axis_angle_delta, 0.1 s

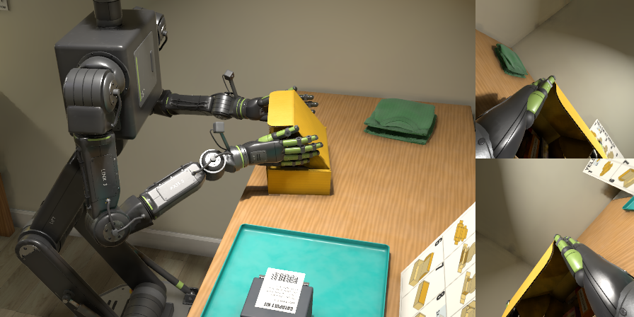R 448 42 995, 42 90 12, 90 -43 5, 29, tips 56 104 75, 27 143 97, 5 153 102, -18 145 97, -40 123 85. L 439 145 996, 54 -83 11, -83 -55 -5, 29, tips 56 -104 74, 27 -143 97, 4 -153 102, -18 -145 97, -40 -123 85. Base. Camera 529 -1366 1732, -13 85 -50, 99 14 -2

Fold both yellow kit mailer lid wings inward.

right position: -0.3 0.6 -0.1; rotation: 0.36 0.15 0.92 2.7; gripper: 2.9; thumb: 0.1 0.0 0.0; index: 0.0 0.0 0.0; middle: 0.0 0.0 0.0; ring: -0.4 -1.4 1.3; little: 0.0 -0.1 0.1
left position: -0.2 -0.6 -0.2; rotation: -0.29 -0.02 -0.96 2.6; gripper: 2.9; thumb: -0.2 -0.1 0.0; index: 0.0 0.0 0.0; middle: 0.0 0.0 0.0; ring: -0.2 1.6 1.5; little: 0.1 0.1 0.1
base: 0.0 0.0 0.0
